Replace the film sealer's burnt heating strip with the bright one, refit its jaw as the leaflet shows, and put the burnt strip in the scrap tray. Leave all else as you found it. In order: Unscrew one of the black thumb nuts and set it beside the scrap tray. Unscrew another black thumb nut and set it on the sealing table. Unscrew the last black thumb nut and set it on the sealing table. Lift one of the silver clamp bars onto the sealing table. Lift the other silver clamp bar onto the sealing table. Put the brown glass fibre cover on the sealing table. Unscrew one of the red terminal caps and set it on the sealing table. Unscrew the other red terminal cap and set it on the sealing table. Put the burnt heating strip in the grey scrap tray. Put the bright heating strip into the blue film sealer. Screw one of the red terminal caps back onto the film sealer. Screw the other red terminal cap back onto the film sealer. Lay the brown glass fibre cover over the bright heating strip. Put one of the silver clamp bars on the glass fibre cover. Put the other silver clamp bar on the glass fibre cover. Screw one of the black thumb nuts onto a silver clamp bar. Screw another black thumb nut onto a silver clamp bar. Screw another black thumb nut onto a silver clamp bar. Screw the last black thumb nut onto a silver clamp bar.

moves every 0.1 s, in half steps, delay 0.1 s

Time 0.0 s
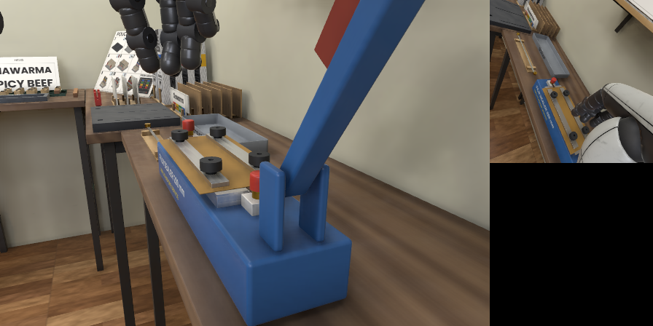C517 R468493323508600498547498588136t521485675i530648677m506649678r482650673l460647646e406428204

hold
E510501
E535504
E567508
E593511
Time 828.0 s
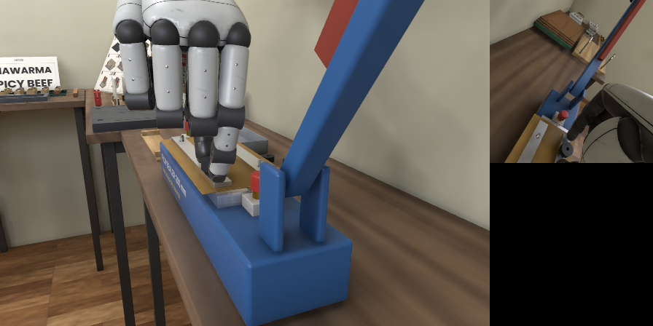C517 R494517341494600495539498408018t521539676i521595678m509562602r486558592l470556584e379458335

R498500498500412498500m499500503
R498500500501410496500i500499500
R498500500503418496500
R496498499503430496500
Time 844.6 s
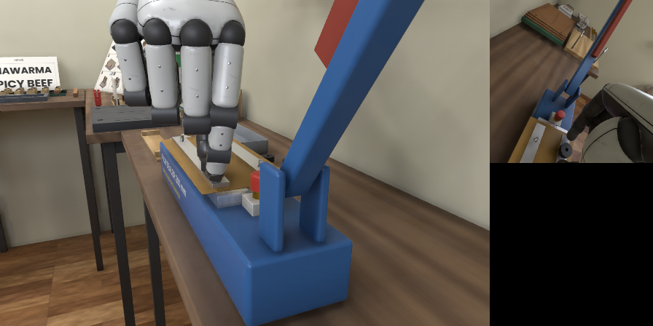C517 R494517340494600497525498403019t521538676i521596678m509562599r486557587l470555579e382458336

Rm500500503r500500503l500500503
Rm500501503r500500503
Rr500500503
Rm500501502l501500501
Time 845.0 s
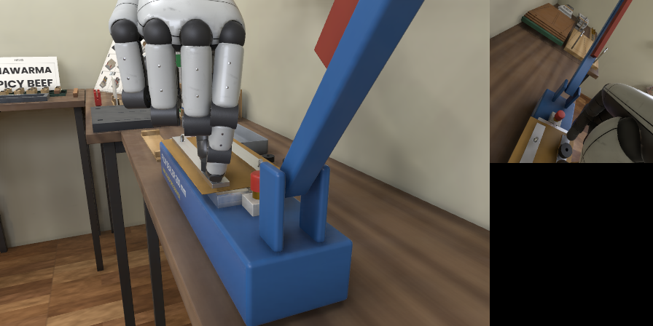C517 R494517340494600497525498403019t521538676i522596678m509561603r486557591l469556584e382458336

Rr500500502
Rr500500501
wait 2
R500496498500498500500
R502490498500494500500
R500484498500490500500
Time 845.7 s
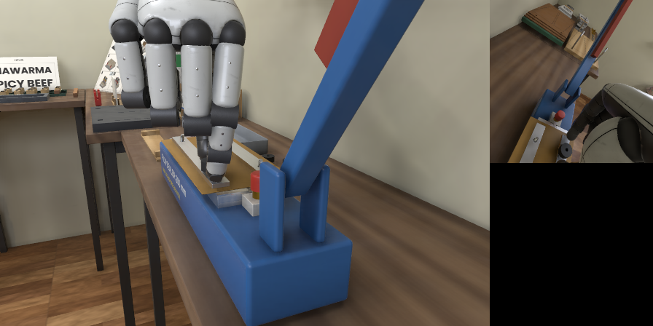C517 R494517340494600496525498403019t521538676i522596678m509562605r486557594l470556585e382458336

R498480500500488500500
R500478502500486500500
R505478507500482502500
R509484516500474502500
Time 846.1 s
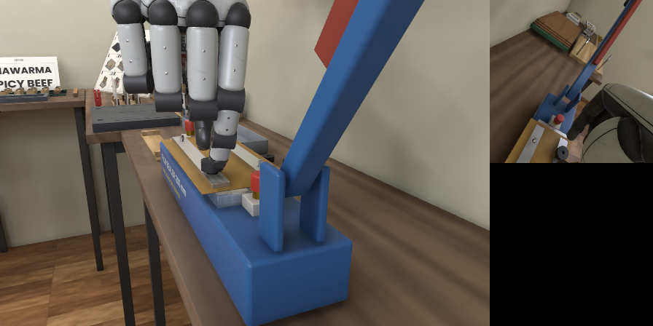C517 R494513341494600496534498406019t521538676i522596678m509562605r486557594l470556585e379458335

R510492522500468500500
R510496524500464498500
R508498524502464498500
R508498524502464498500
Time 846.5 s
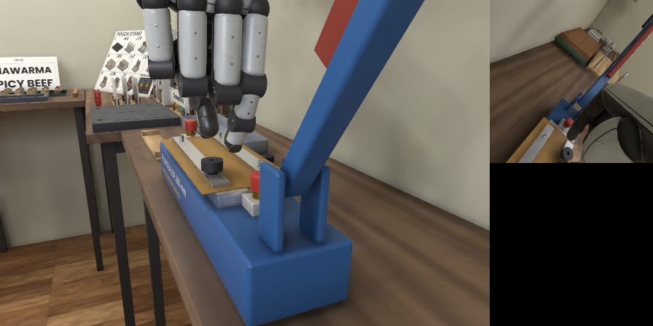C517 R496511345494600494554498416019t521538676i522596678m509562605r486557594l470556585e377458334

R510500524500464498500
R510498524500464498500
R510500522502464498500
R509500520502464498500
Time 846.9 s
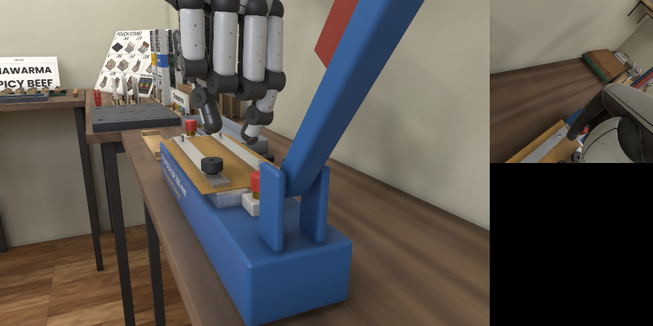C517 R498511350495600492572498431019t521538676i522596678m509562605r486557594l470556585e373458333

R510498520502462498500
R512498523502464498500
R514498525502464498500
R514498525502464498500
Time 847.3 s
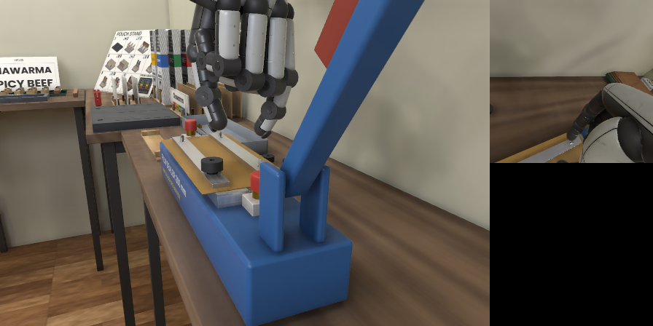C517 R500511356497600492590499457019t521538676i522596678m509562605r486557594l470556585e371458332

R512498523502464498500
R512502523502466498500
R512502521502470498500
R512504521502478498500
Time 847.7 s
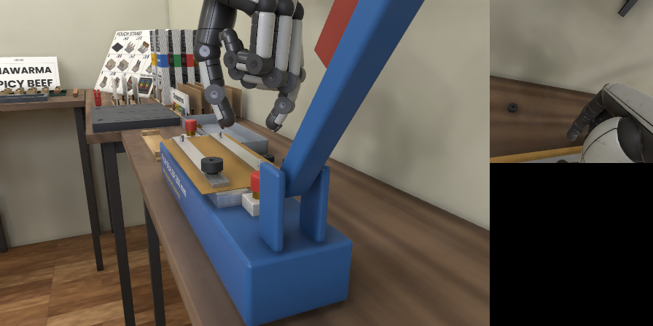C517 R502511361500600492598499482020t521538676i522596678m509562605r486557594l470556585e371458332

R512504523502482498500
R512506523502486498500
R514504521500486498500
R514506521500486498500
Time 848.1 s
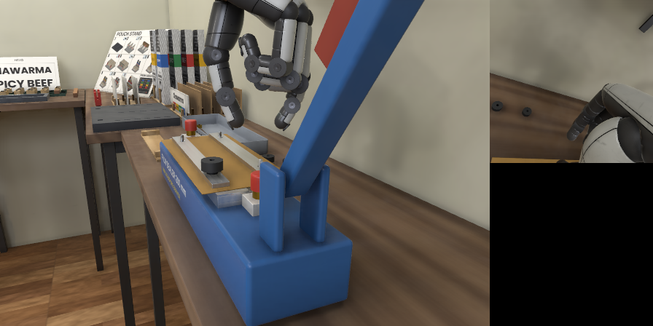C517 R505512366501600492600499497019t521538676i522596678m509562605r486557594l470556585e373458333

R515506519502486498500
R515504519502486500500
R515502519502486500500
R514504521502486498500
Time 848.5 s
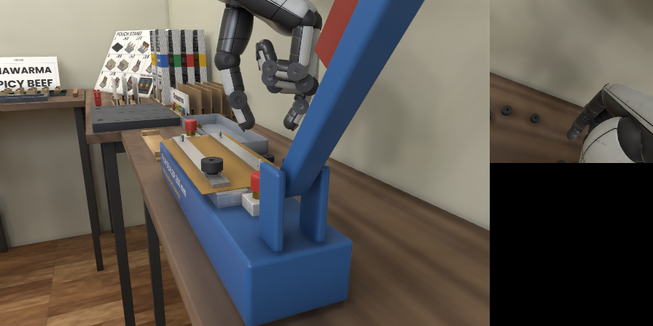C517 R508513370502600492600499508019t521538676i522596678m509562605r486557594l470556585e377458334

R514504521500484498500
R512506521500484500500
R512506521502486500500
R513510517502488498500
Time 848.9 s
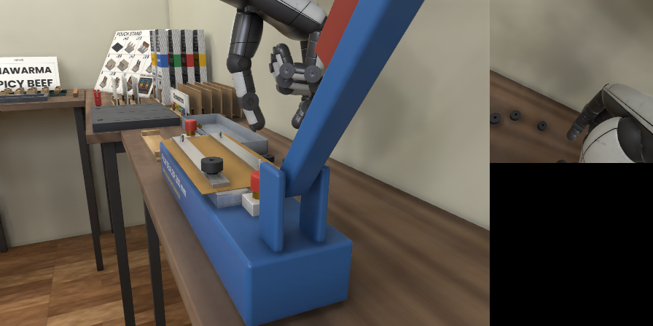C517 R511515375503600492598499519019t521538676i522596678m509562605r486557594l470556585e382458335

R514514515502490498500
R514516515502490498500
R512518514502492500500
R508520512500494500500
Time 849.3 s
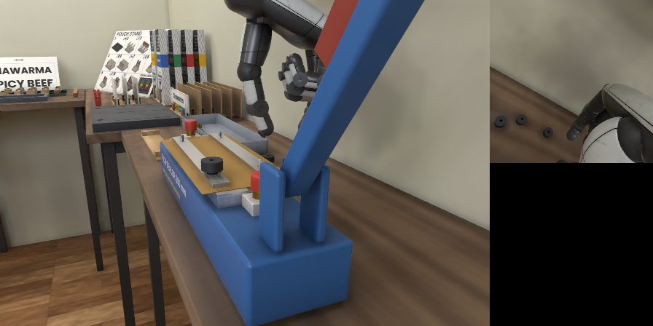C517 R514518379504600493596498528019t521538676i522596678m509562605r486557594l470556585e386459336

R506520509500494498500
R506522509500492498500
R508522510502492500500
R508520512502492500500
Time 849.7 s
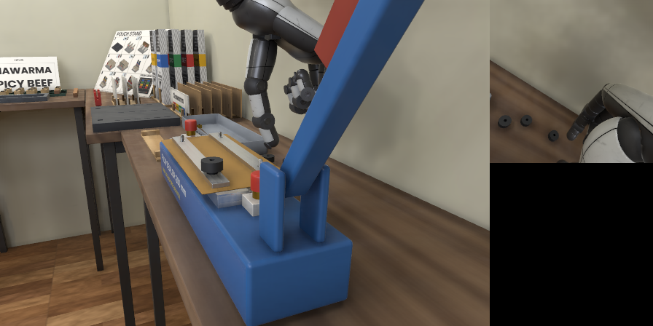C517 R516522381504600493594498533019t521538676i522596678m509562605r486557594l470556585e388459337

R506520511502494500500
R508518512500496498500
R512516510500496498500
R516512511
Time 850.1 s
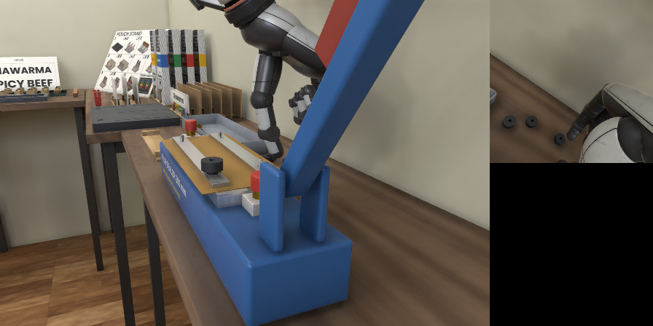C517 R518527384504600494593498537019t521538676i522596678m509562605r486557594l470556585e392460338

R521512510
R521512510
R521512510
R517510509
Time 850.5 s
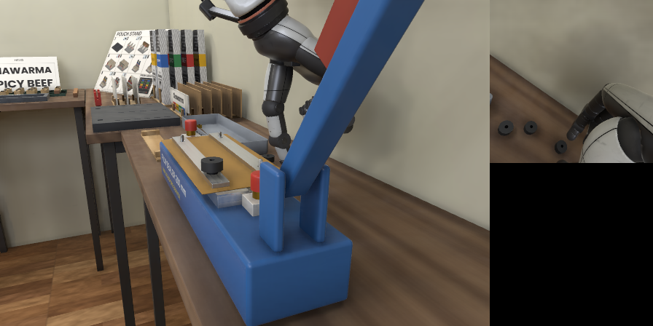C517 R522530386504600494592499538019t521538676i522596678m509562605r486557594l470556585e397462340

R511510504
R504508499
R500506498
hold
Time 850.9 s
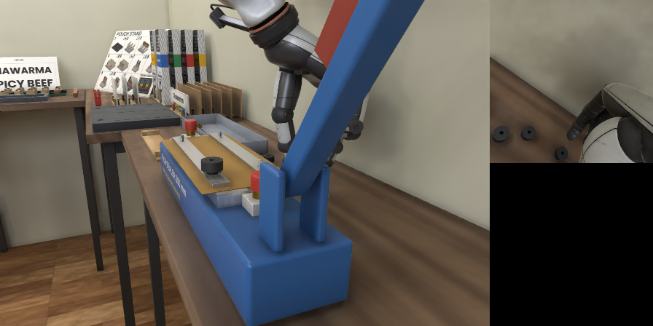C517 R525533387504600494592498538019t521538676i522596678m509562605r486557594l470556585e400463341

R498500498
hold
hold
hold
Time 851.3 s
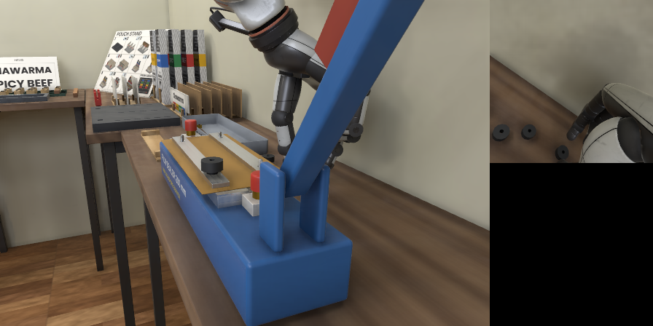C517 R525534387505600494592498538020t521538676i522596678m509562605r486557594l470556585e400463341

R498500500
R498502500
R498506500
R498506500
R498506498
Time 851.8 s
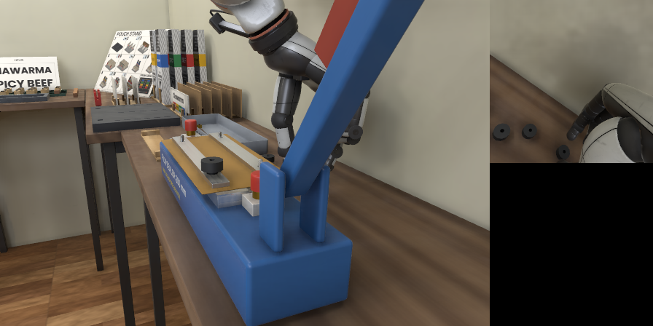C517 R525535387505600494592498538020t521538676i522596678m509562605r486557594l470556585e400463341

R498506498
R498506498
R498502500
R498500500
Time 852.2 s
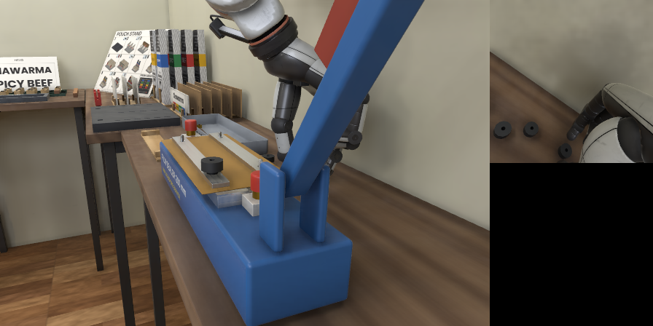C517 R525536387505600494592498538020t521538676i522596678m509562605r486557594l470556585e400463341

hold
R498500500
hold
R500500500
R500500498
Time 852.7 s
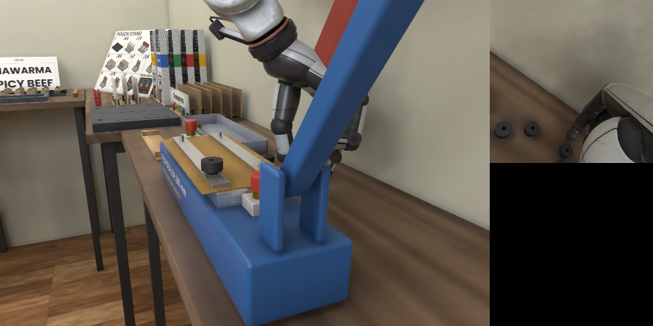C517 R525537387505600494592498538020t521538676i522596678m509562605r486557594l470556585e400463341

R498502498
hold
R498498500
hold
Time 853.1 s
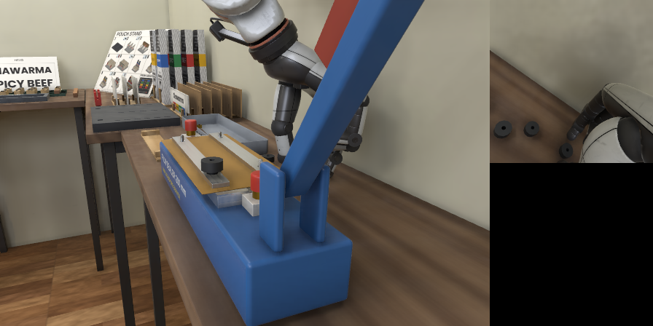C517 R525537387505600494592498538019t521538676i522596678m509562605r486557594l470556585e400463341

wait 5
Rt500504500i500495500
Ri500496500
Rt500504500i500495500
Rt500503500i500495500
Rt500503500i500495500
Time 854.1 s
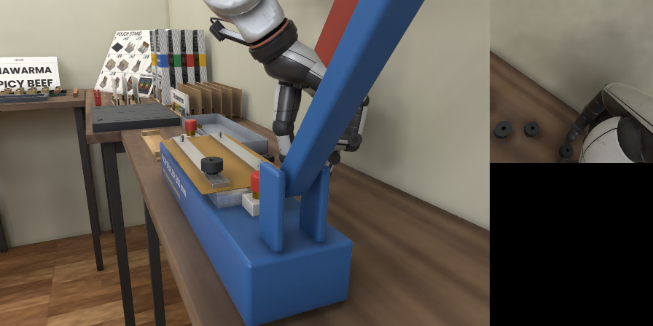C517 R525537387505600494592498538014t521542676i522592678m509562605r486557594l470556585e400463341

Rt500503500i500494500
Rt500503500i501494500
Rt500503500i501494500
Rt500502500i500496499
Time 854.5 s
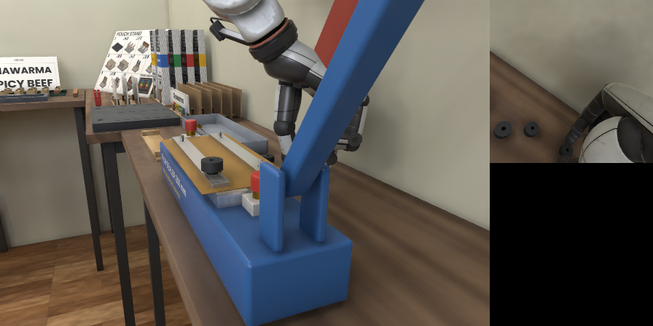C517 R525537387505600494592498538008t521545676i522586679m509562605r486557594l470556585e400463341

Rt501506498i501494497m500500497r500500497l500500497
Rt501509498i501492497m500499495r500500496l501500496
Rt501506498i501495498m500500495r500500496
Rt500503499i500497499m500500495r500500496l501501496
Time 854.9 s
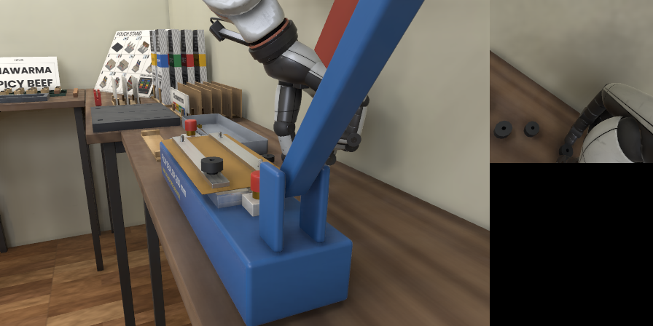C517 R525537387505600494592498538007t522545676i522585678m509562603r486557591l470556582e400463341

Rm500500496r500500496
Rm500500496r500501496l500501497
R496494497t500504499m500500497
R496490497
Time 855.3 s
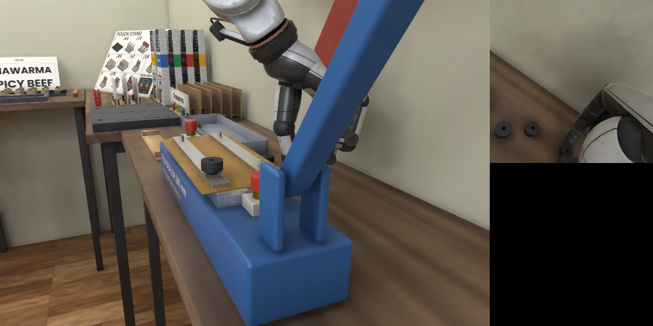C517 R525537387505600494592498538008t522544676i522585678m509562597r486557586l470557578e400463341

R494482497r499502499
R492476497
R486470489500498500500
R479472482500496500500
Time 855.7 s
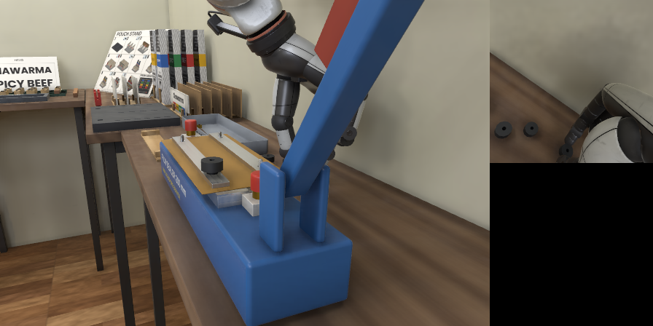C517 R524534387505600494592498538008t522545676i522585678m509562595r486559585l470557577e399462340

R473474479500494500500
R473478479500494502500
R474478477500492502500
R478474478500490500500t500505499m500500499l500501499
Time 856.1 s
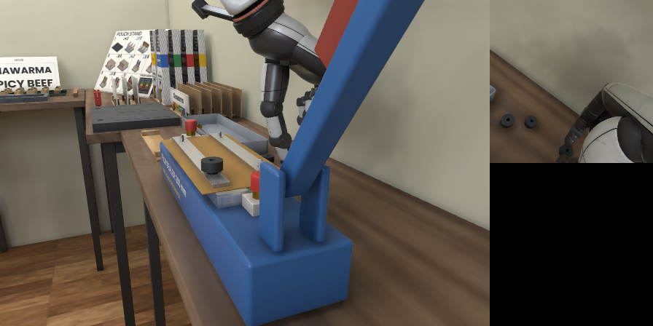C517 R519529383505600494591498542007t522545676i522585678m509562595r486559585l470557577e393461338

R482470478500486500500m500500498r500500499
R484468475500482502500t500504499m500500499
R487466473500482502500t500504499
R488464475502482502500t500505499i501495499m500500499
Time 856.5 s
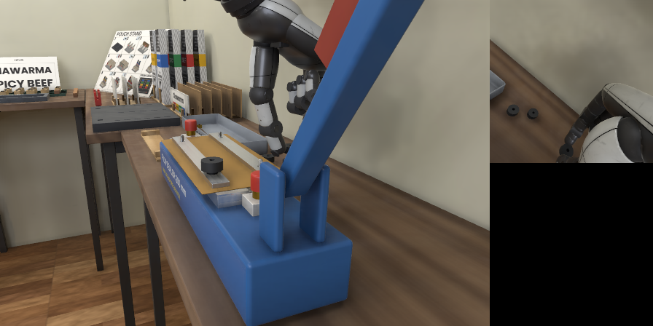C517 R515523378506600494586498551007t522545676i522585678m509562594r486559584l469558576e390460336

R488466477502482502500t500506498i501494498m500501498r500501498l500500498
R488468477500482500500t500507498i501493498m500501497r500501497l500501497
R486470475500480500500t500508498i501492498m500501497r500501497
R487476471500478502500t500509498m500500497r500501498
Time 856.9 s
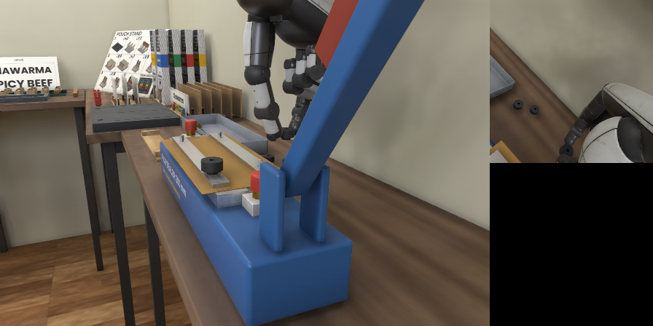C517 R513516373507600495578498562007t522546676i522584678m510563592r486560582l469558574e389459335

R487484469500474502500l500500499
R486488465500468502500i501491498r500501499
R487490461502464502500i501491497
R487494459502464502500
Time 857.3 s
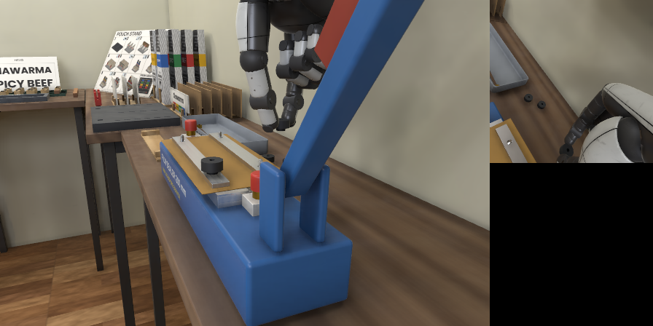C517 R510512366508600496564498577007t522546676i522585678m510563589r486561580l468559573e391460333

R488496457500464502500
R485494459500464502500
R485494459499464504500
R487494461499466504500
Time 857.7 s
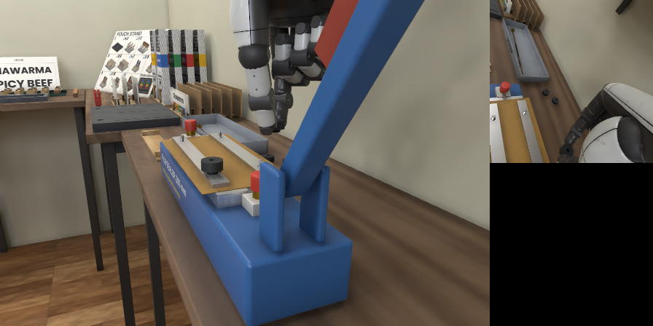C517 R507511356509600499541497591007t522546676i522584678m510563589r486561580l468559573e396461331

R487494461499464504500
R487494461499464504500
R488498465497470504500
R489502470497474504500
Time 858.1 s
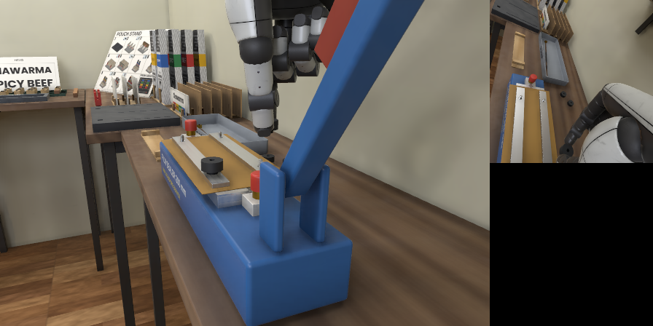C517 R505509347509600502515497599007t522546676i522584678m510563589r486561580l468559573e404464328

R493504480499482504500
R498508489
hold
hold
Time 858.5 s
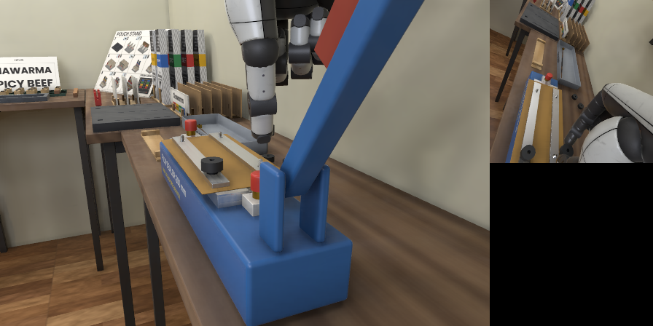C517 R504510342508600502502497600007t522546676i522584678m510563589r486561580l468559573e408466326

R498500500
hold
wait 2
R498500502
R498504502
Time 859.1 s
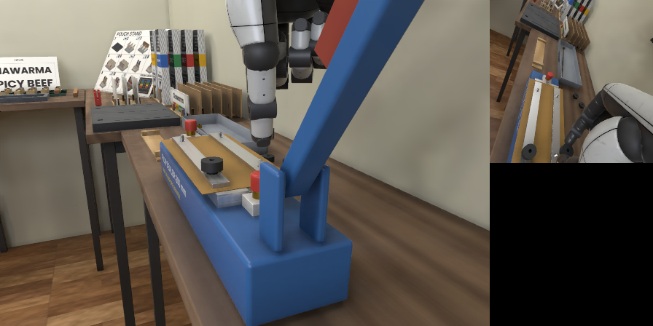C517 R504510342507600502502498600007t522546676i522584678m510563589r486561580l468559573e409466326

R496508501
R494510501
R494510501
R496510501
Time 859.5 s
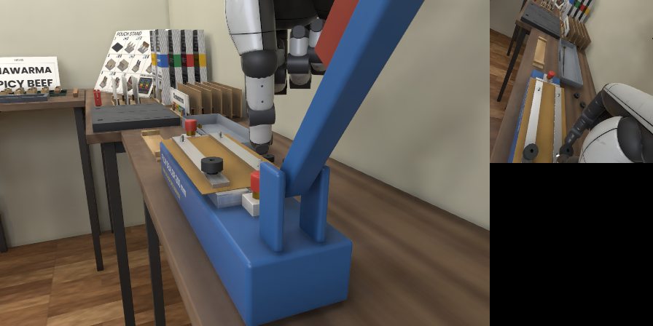C517 R504512343507600502502498600007t522546676i522584678m510563589r486561580l468559573e408466327

R498510502
R498508500
R498506500
R498504500
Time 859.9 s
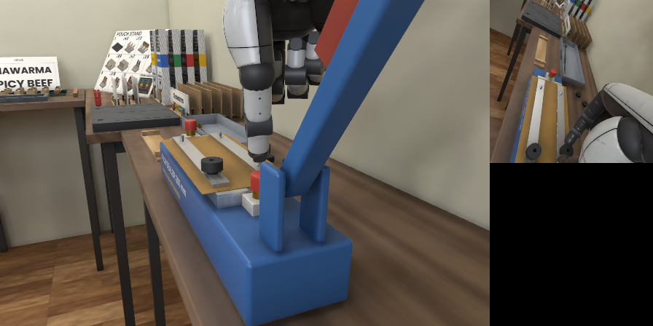C517 R503515343507600502502498600007t522546676i522584678m510563589r486561580l468559573e407465327

R498504500
hold
R500502500t501509498i501492498
hold
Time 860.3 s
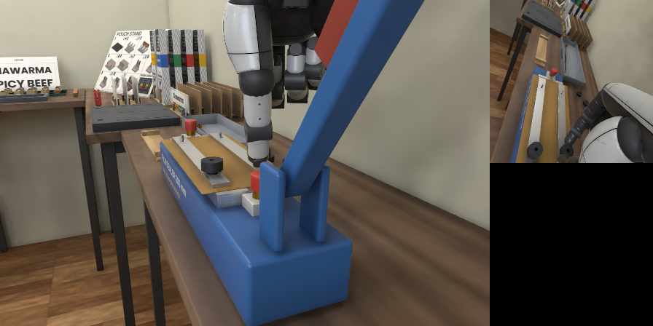C517 R503516343507600502502498600007t522546676i522584678m510563589r486561580l468559573e407465327

R498500500
R496500499
R498502500
hold
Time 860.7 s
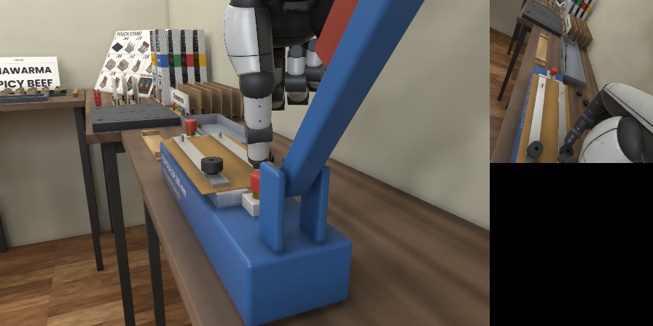C517 R503516343507600502502498600006t522546676i522584678m510563589r486561580l468559573e407465327

R498502500
hold
R498498500
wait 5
R498500500500502500500
R500500500500514500500
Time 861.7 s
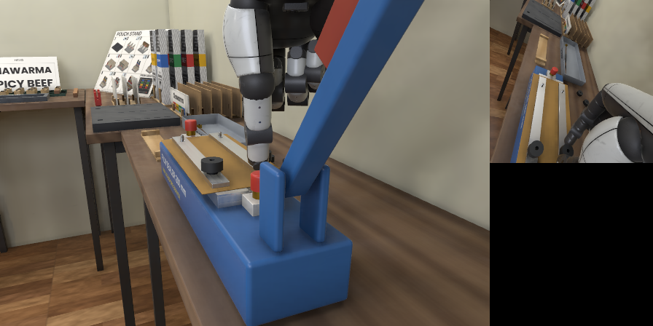C517 R503516343507600502502498600006t522546676i522584678m510563589r486561580l468559573e407465327

R500498500498530500500
R500498500498550498500
R500500500500562498500
R500500500500568498500
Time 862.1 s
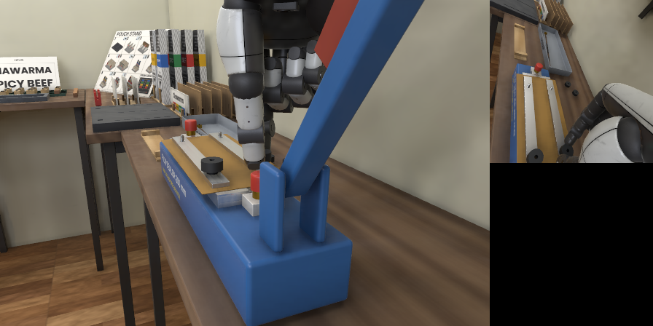C517 R503516343507600500524499597006t522546676i522584678m510563589r486561580l468559573e401463328

R500498500498570498500
R500498500499572496500
R500500500499570496500
R500498500499570496500
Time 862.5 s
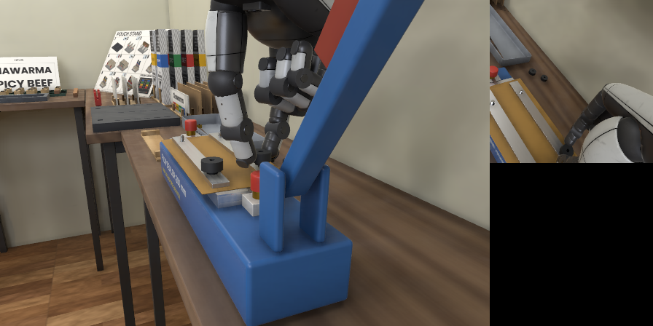C517 R503516345505600496574499567006t522546676i522584678m510563589r486561580l468559573e385459331

R500498498496570497500
R500500498496570497500
R500500500496570497500
R500500500496570497500
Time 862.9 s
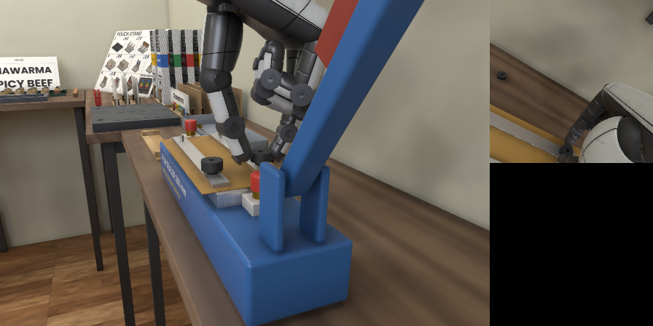C517 R504516345502600494596499527006t522546676i522584678m510563589r486561580l468559573e373458332

R500500498496570497500
R500500498498570500500
R500500498498570500500
R500500498496570501500
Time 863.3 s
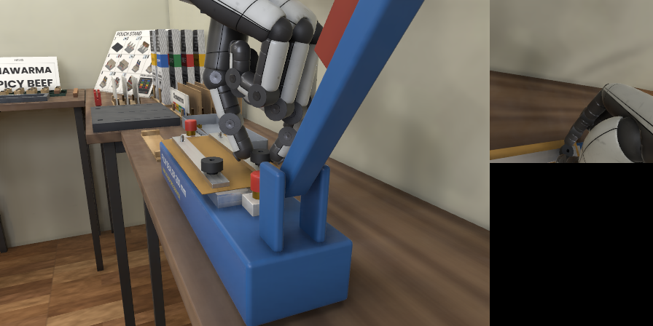C517 R505516346499600494595499469006t522546676i522584678m510563589r486561580l468559573e370458332

R500500498496570501500
R500502498498570502500
R500502498497564504500
R500502500497554504500
